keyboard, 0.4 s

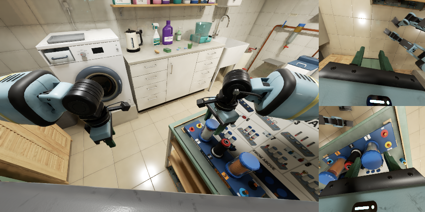R 229 386 269, 1 100 0, -23 0 97, 66. L -183 379 202, 0 100 0, 32 0 -95, 42. Base. Head 3 45. Camera 1393, 0 71 71, 100 0 0

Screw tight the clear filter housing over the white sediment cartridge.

R> s1 e34 x23
